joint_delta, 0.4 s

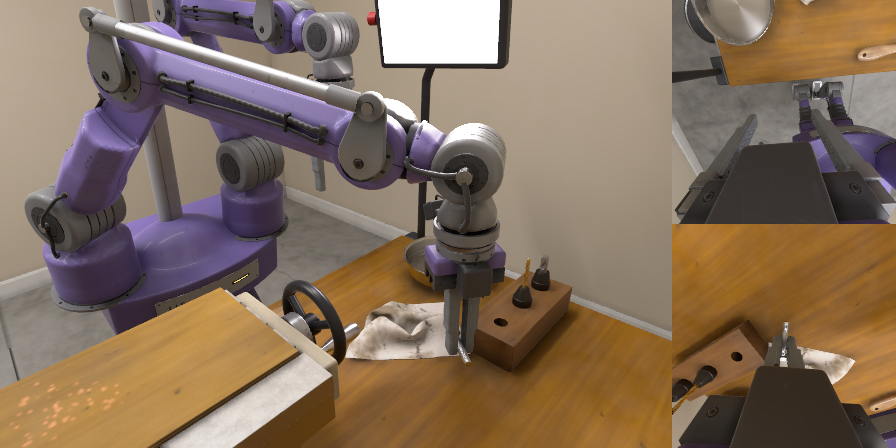R joints -25 38 97 -3 80 62, 533 99 46, 1 3 -100, -59 -81 -3, 8. L joints 7 -34 88 1 80 -7, 201 205 165, 0 0 -100, 0 -100 0, 80. Torso joints 241. Camera 749 -278 420, -69 59 -43, 67 74 -6

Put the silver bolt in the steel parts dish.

R438411513516483315492
